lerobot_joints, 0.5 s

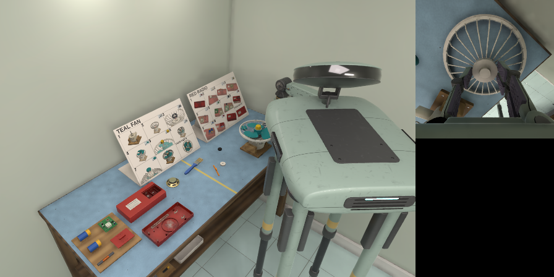R joints 47 98 -91 84 -82 90 44, 805 -49 68, 0 0 -100, -13 -99 0, 50. Torso joints 621. Base. Camera -704 413 1043, 81 -2 -58, -3 -100 0
{"j1.pos": 46.8, "j2.pos": 98.2, "j3.pos": -91.1, "j4.pos": 83.6, "j5.pos": -81.6, "j6.pos": 90.0, "j7.pos": 44.3, "grip.pos": 42, "t1.pos": 620.6, "forward.pos": 0.0, "left.pos": 0.0, "turn_left.pos": 0.0}

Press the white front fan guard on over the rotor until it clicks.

{"j1.pos": 46.3, "j2.pos": 103.4, "j3.pos": -87.0, "j4.pos": 80.8, "j5.pos": -77.2, "j6.pos": 95.1, "j7.pos": 43.1, "grip.pos": 35, "t1.pos": 620.7, "forward.pos": 0.0, "left.pos": 0.1, "turn_left.pos": 0.0}
